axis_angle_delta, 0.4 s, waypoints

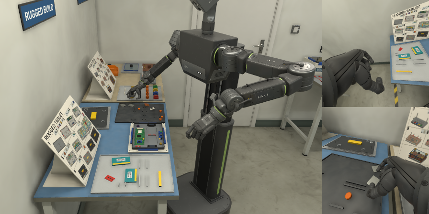R 224 -506 57, 33 40 -86, 77 -63 1, 24, tips 13 14 91, 13 64 92, 5 36 62, -8 34 55, -18 33 50. L 398 374 307, 0 -31 -95, -100 0 0, 30, tips 13 -10 91, 13 -69 92, 5 -37 62, -8 -33 56, -18 -32 49. Base. Camera 993 1017 875, -49 -74 -46, -84 54 3

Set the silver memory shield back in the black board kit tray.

right position: 4.5 -2.1 -1.5; rotation: 0.00 0.01 1.00 29.1; gripper: 2.4; thumb: 0.0 0.0 0.0; index: 0.0 0.0 0.0; middle: 0.0 -0.1 -0.1; ring: 0.0 0.0 0.0; little: 0.0 0.0 -0.1
left position: 0.0 0.0 0.0; thumb: 0.1 0.0 0.0; middle: 0.0 0.0 0.0; ring: 0.0 0.0 0.0; little: 0.0 0.0 -0.1
base: 0.0 0.0 0.0
